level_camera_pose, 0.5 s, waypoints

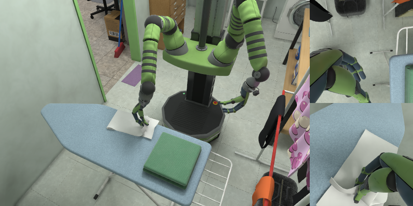R -106 1050 809, 31 91 -27, -90 37 24, 0, tips 14 32 146, 24 46 145, 6 46 145. L 329 912 808, -88 48 -1, -48 -88 1, 54, tips 15 -6 146, 23 -75 144, 6 -75 144. Camera 1969, -3 73 68, 100 5 0
R474762452531591473410537524000t500500500i500500500m500500500 L582728452412548499452412501054t500500500i500500500m500500500

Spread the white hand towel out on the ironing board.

R474763452530591473410537523000t502514499i497491495m500495497 L582728452412547498453412499054
